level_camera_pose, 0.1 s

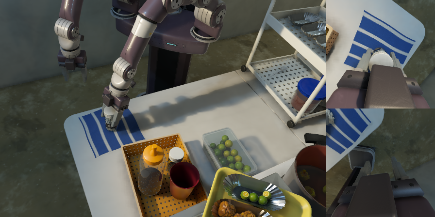R -276 782 842, 0 100 0, -100 0 -1, 60. L -125 843 693, -24 94 -23, -71 -1 71, 52. Camera 907, 7 74 67, 100 -9 0
R431696461500600500400500499060 L469711423476594477429499571052

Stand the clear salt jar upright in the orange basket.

L469708423476594477429499571043
